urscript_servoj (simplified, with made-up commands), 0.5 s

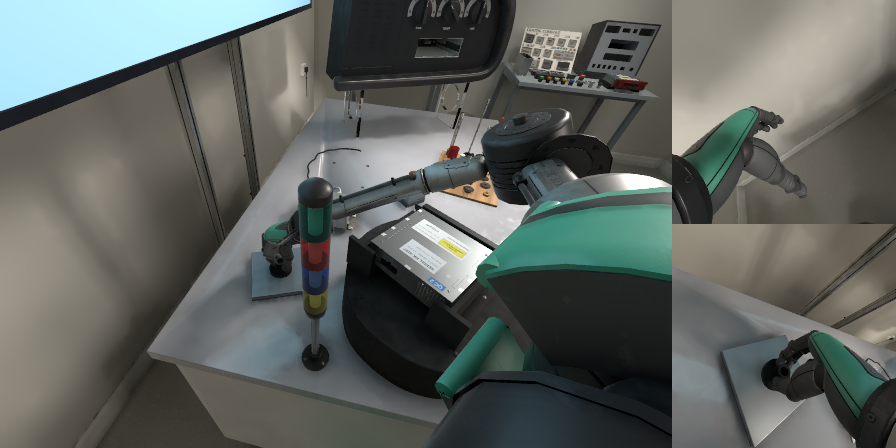R joints 88 64 -117 98 46 -29 55, 521 -297 802, 0 0 -100, 99 16 0, 17, tips 15 32 124, 23 63 125, 6 64 125, -9 40 63, -21 39 57. L joints 16 46 -23 124 14 -96 68, 450 280 888, -1 0 -100, -82 -57 1, 96, tips 15 12 123, 21 -106 124, 4 -106 125, -13 -107 122, -28 -104 102. Torso joints 286. Base. Head -42 38. Camera 100 -58 1349, 53 -53 -66, -67 -74 5
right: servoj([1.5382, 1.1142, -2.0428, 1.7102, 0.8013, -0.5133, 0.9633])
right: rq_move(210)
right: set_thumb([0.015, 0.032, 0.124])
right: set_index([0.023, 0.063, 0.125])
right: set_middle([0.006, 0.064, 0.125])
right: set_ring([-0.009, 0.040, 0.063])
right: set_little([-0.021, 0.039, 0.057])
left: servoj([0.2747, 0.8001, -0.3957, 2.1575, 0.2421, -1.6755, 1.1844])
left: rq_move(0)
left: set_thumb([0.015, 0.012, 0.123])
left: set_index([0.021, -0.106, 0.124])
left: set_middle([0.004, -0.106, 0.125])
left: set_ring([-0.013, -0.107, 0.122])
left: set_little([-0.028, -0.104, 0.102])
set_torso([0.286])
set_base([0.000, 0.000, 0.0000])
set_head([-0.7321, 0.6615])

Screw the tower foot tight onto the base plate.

right: servoj([1.3484, 0.9460, -1.7879, 1.7122, 0.6189, -1.2191, 1.8048])
right: rq_move(252)
right: set_thumb([0.017, 0.045, 0.120])
right: set_index([0.023, 0.056, 0.123])
right: set_middle([0.006, 0.058, 0.123])
right: set_ring([-0.009, 0.040, 0.059])
right: set_little([-0.021, 0.040, 0.053])
left: servoj([0.2755, 0.8005, -0.3949, 2.1585, 0.2430, -1.6767, 1.1840])
set_base([0.000, 0.000, 0.0001])
